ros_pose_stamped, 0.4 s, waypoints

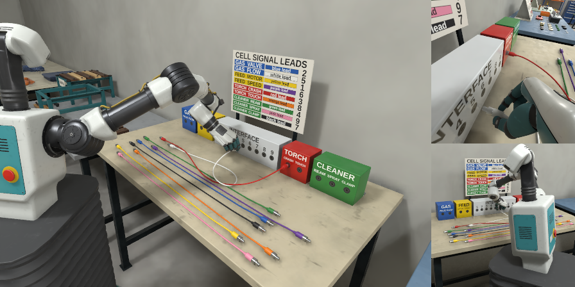R 456 -618 58, 38 -32 -87, -65 -76 0, 3, tips 17 34 125, 16 59 126, 6 45 63, -10 43 56, -22 42 51. Base. Camera -652 -670 587, 90 11 -42, 13 -99 1
pose: {position: {x: 0.4559, y: -0.6175, z: 0.0577}, orientation: {x: 0.907, y: -0.331, z: 0.243, w: 0.090}}
gripper: {position: 0.0030}
thumb: {thumb_x: 0.0170, thumb_y: 0.0340, thumb_z: 0.1246}
index: {index_x: 0.0158, index_y: 0.0589, index_z: 0.1255}
middle: {middle_x: 0.0064, middle_y: 0.0451, middle_z: 0.0625}
ring: {ring_x: -0.0104, ring_y: 0.0432, ring_z: 0.0560}
little: {little_x: -0.0221, little_y: 0.0420, little_z: 0.0507}
base: {forward: 0.0000, left: 0.0000, turn_left: 0.000}

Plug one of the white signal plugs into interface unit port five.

pose: {position: {x: 0.4647, y: -0.6197, z: 0.0568}, orientation: {x: 0.911, y: -0.323, z: 0.243, w: 0.087}}
gripper: {position: 0.0000}
thumb: {thumb_x: 0.0178, thumb_y: 0.0443, thumb_z: 0.1215}
index: {index_x: 0.0176, index_y: 0.0480, index_z: 0.1218}
middle: {middle_x: 0.0064, middle_y: 0.0452, middle_z: 0.0624}
ring: {ring_x: -0.0107, ring_y: 0.0427, ring_z: 0.0556}
little: {little_x: -0.0214, little_y: 0.0412, little_z: 0.0512}
